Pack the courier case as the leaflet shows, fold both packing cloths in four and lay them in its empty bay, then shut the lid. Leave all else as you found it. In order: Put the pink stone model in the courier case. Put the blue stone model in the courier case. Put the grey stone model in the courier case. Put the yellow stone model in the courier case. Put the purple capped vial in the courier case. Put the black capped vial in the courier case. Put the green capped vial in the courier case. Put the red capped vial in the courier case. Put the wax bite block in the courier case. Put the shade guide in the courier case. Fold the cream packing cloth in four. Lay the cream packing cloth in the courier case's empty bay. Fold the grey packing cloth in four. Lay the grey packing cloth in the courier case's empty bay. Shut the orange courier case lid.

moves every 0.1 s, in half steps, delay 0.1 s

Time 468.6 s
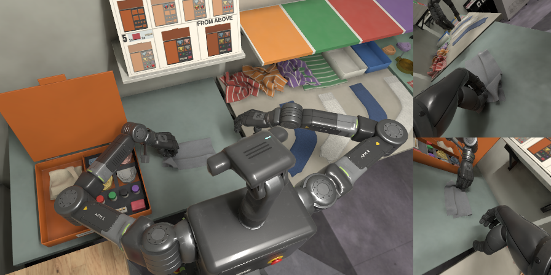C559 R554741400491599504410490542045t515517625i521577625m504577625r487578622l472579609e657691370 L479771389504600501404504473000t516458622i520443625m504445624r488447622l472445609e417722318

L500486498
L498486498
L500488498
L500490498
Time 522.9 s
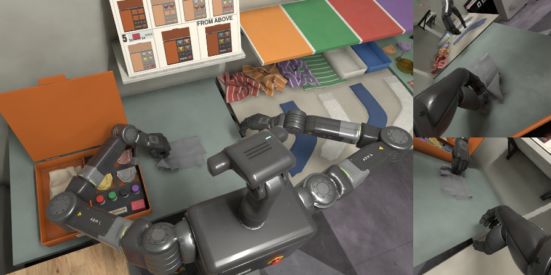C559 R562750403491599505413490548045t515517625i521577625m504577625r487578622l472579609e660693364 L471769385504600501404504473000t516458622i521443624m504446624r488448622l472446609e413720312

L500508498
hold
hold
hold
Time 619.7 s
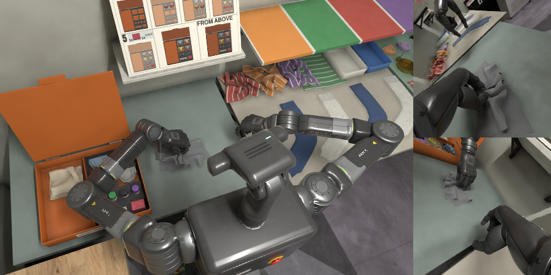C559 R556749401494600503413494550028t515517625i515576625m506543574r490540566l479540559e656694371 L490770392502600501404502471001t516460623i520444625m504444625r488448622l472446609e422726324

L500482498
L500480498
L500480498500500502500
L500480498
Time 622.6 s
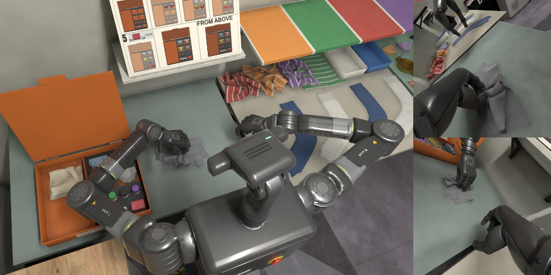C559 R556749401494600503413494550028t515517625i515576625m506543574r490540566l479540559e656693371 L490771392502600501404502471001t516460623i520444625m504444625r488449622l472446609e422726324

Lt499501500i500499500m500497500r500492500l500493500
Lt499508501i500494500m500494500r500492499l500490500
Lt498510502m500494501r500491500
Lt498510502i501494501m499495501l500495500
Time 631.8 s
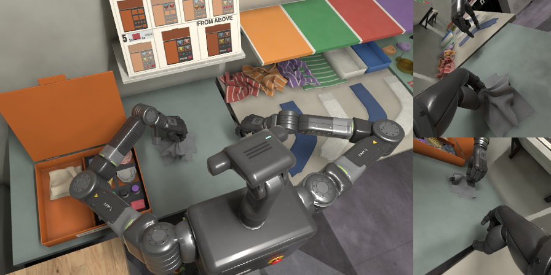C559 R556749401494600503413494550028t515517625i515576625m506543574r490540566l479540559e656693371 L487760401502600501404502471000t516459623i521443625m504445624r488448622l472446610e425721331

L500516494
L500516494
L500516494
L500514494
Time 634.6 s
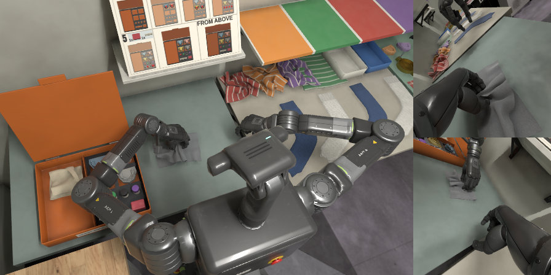C559 R556749401494600503413494550028t515517625i515576625m506543574r490540566l479540559e656693371 L488771399502600501404502471026t515473624i521431625m504433625r488434622l472432610e425727328

Lt501491497r500502500l501503500
Lt500501500i500499500m500499500r500498500l500499500
Lt499514503i500490502m500491501r500490500l500490500
Lt499523503i500484502m500485501r500489500l500487500
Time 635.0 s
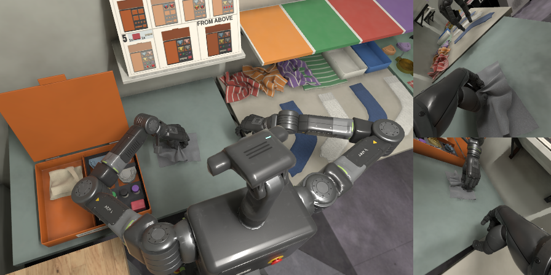C559 R556749401494600503413494550028t515517625i515576625m506543574r490540566l479540559e656693371 L488771399502600501404502471008t516461621i521438623m504437624r488438622l472436610e425727328

Lt499521502i500485501m500486501r500486500l500486500
Li500488500r500490500l500491499
Li500492500m500497500
Li500495500
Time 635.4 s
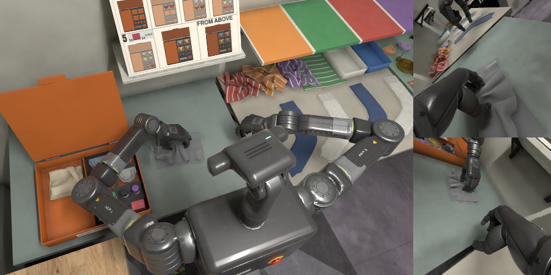C559 R556749401494600503413494550028t515517625i515576625m506543574r490540566l479540559e656693371 L488771399502600501404502471047t515483624i521421625m504421625r488423622l472420610e425727328

Li500500501
Lt501501500i500503500
hold
Lt501501500
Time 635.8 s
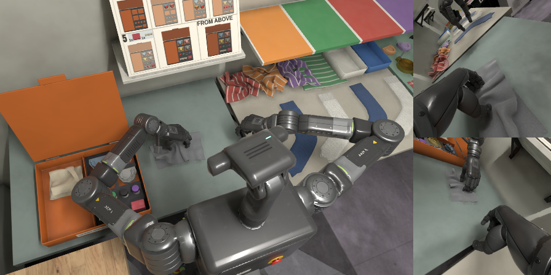C559 R556749401494600503413494550028t515517625i515576625m506543574r490540566l479540559e656693371 L488771399502600501404502471050t515485624i521420626m504421625r488420622l472419609e425727328

hold
Lt500503501i500499500m500498500r500498500l501498500
Lt500509500i500493500m500492500r500493500l500492500
Lt500517500i500488500m500487500r500487500l501490500
Lt500520499i500487500m500487500r500487500l500491499
Lt501517499
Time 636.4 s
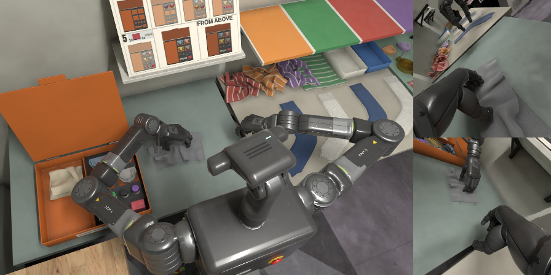C559 R556749401494600503413494550028t515517625i515576625m506543574r490540566l479540559e656693371 L488771399502600501404502471070t515497625i521411626m504412625r487411622l472409609e425727328

Lt501510498m500495500l500496498
Lt500505499m500499500l500497499
Lt500491502i500503500m500502500r500506500l500503501
Lt499483503i500507501m500505500r500507500l500505502
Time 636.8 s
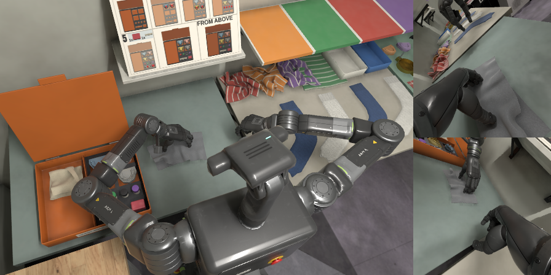C559 R556749401494600503413494550028t515517625i515576625m506543574r490540566l479540559e656693371 L488771399502600501404502471089t516510623i521406625m504406625r487405622l472405607e425727328

Lt500479503i500508501m500505500
hold
Lt500492500i500503500m500502500r500502500l500502500
Lt500499499i500500499
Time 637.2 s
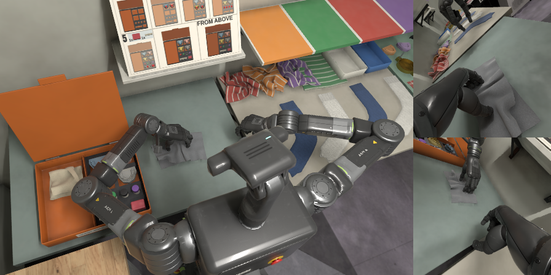C559 R556749401494600503413494550028t515517625i515576625m506543574r490540566l479540559e656693371 L488771399502600501404502471064t515491626i521413626m504411625r487412622l472410609e425726328

L500496498t500503499r500502500l500502500
L500486498m500502500r500504500l500503500
L500476498i500501500m500503500r500505500l500504500
L498470498t500508499i500493500m500494500r500491500l500492498
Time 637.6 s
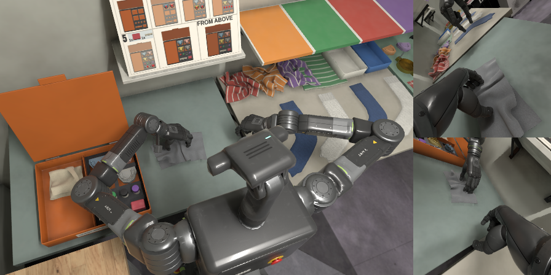C559 R556749401494600503413494550028t515517625i515576625m506543574r490540566l479540559e656693371 L488769399502600501404502471065t515493625i521413625m504412625r488415622l473414609e425726328

L498470498i500492500l500490498e494482504
L498470498m500493500l500491498
L496472494500496500500
L493472487500486500500
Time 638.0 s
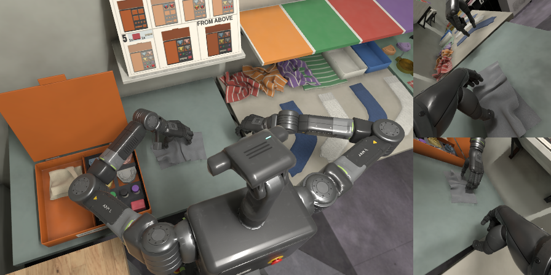C559 R556749401494600503413494550028t515517625i515576625m506543574r490540566l479540559e656693371 L488764398502600501404502471079t515500624i521406625m504406625r487406622l472405607e424723329

L489472483500476500500
L485472477500470500500
L484470475502468500500
L484470475502466498500
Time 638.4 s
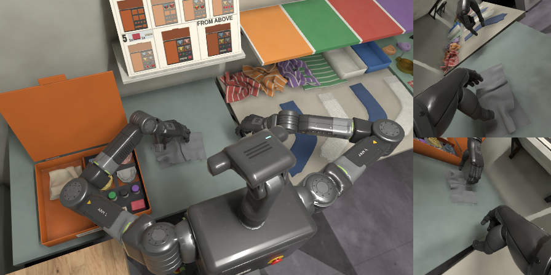C559 R556749401494600503413494550028t515517625i515576625m506543574r490540566l479540559e656693371 L485758395501600501411502454080t515501624i521406625m504406625r487405622l472404607e420721324

L484472477500466498500
L484472477498466500500
L483470479500468500500
L484472477500468500500
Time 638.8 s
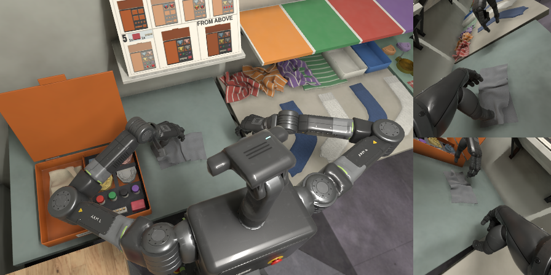C559 R556749401494600503413494550028t515517625i515576625m506543574r490540566l479540559e656693371 L482752390501600502426502433080t515501624i521406625m504406625r488405622l472404607e414718317

L485478479500472500500
hold
hold
hold
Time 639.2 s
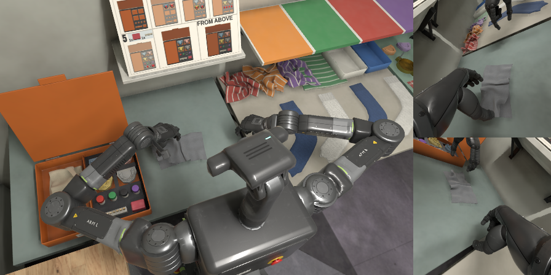C559 R556749400494600503413494550028t515517625i515576625m506543574r490540566l479540559e656693371 L480748387501600502437503423080t515501624i521406625m504406625r488405622l472404607e412715312

hold
hold
L506504502500508500500t500495500i500505500m500505500r500504500l500504502
L514512507500518500500t500489500i500510500m500511500r500510500l500510502
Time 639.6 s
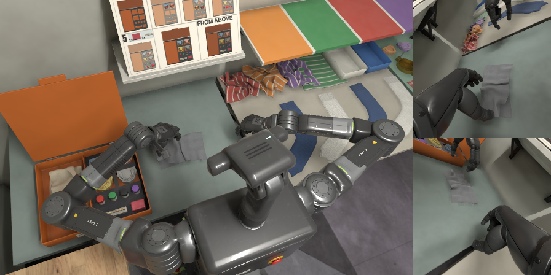C559 R556749401494600503413494550028t515517625i515576625m506543574r490540566l479540559e656693371 L480749387501600502436502423079t515501624i521406625m504406625r487406622l472405607e412716312

L517516509500522500500t500488500i500512500m500512500r500511500l500511502e509502521
L515514509500522500500t500488500i500511500m500512500r500511500l500511501
L515512509500524500500t500489500i500512500m500512500r500512500
L516514507500524500500t500499500i500501500m500501500r500506500l500505500
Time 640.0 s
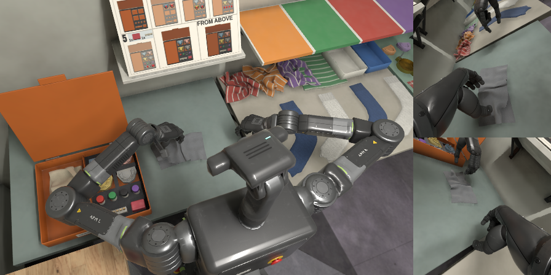C559 R556749401494600503413494550028t515517625i515576625m506543574r490540566l479540559e656693371 L483752389501600502424502435052t515487624i521419626m504420625r488418622l472418609e413716316

L516516507500522500500t500495500i500503500m500501500r500506500l500505500
L517514509500522500500t500499500i500503500m500502500
L517514509500522500500t500496500m500505500
L516516507500522500500t500499500i500501500m500501500
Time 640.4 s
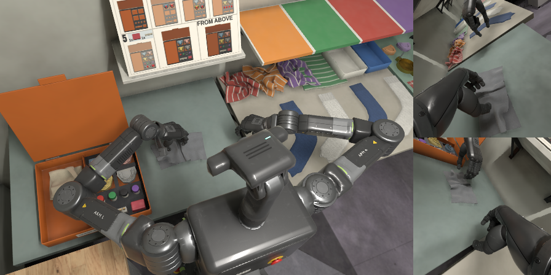C559 R556749401494600503413494550028t515517625i515576625m506543574r490540566l479540559e656693371 L487756392501600501414502449043t515483624i521424626m504424626r488425622l472423609e417718321

L514516507500522500500t500493499i500503499m500502499
L514516507502520500500t500498500i500501500m500501500
L510516505502512500500t500497500i500503500m500502500
L504518500500506500500t500501500i500500501
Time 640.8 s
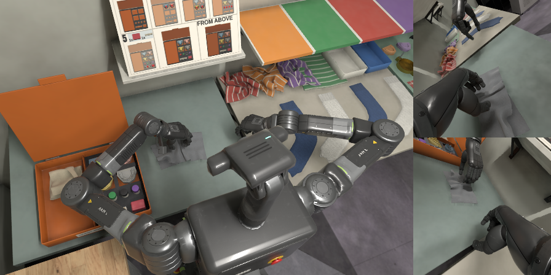C559 R556749401494600503413494550028t515517625i515576625m506543574r490540566l479540559e656693371 L490759394501600501407502462037t515479624i521427625m504426625r488426622l472424609e420721325

L500518498t500501500
L500518498i500499500
L500518500
L500516500
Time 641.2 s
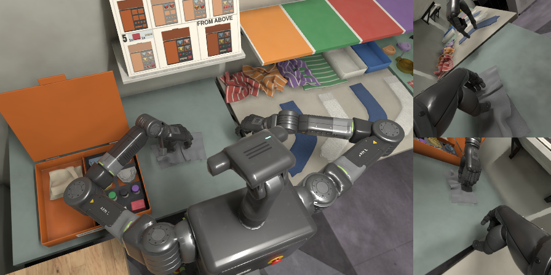C559 R556749401494600503413494550028t515517625i515576625m506543574r490540566l479540559e656693371 L491764394501600501407502464037t515479624i521427626m504427625r488426622l472424609e421723325

L500510500
hold
hold
hold
L498506498
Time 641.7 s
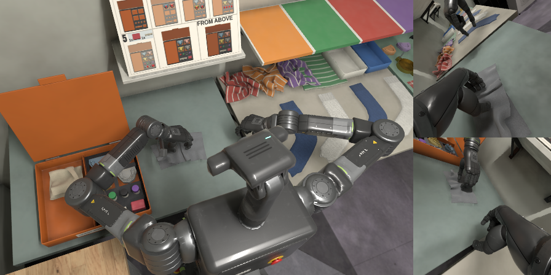C559 R556749401494600503413494550028t515517625i515576625m506543574r490540566l479540559e656693371 L491766394501600501407502463037t515479624i521427626m504427625r488426622l472424609e422724325

L498514496
L498520496
L498518498
L500514498
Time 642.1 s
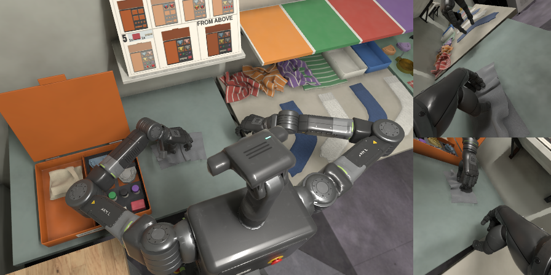C559 R556749401494600503413494550028t515517625i515576625m506543574r490540566l479540559e656693371 L490769394501600501407502463037t515479624i521427626m504427625r488426622l472424609e422725325

L500510498
L500506500
L500506498
L498506498
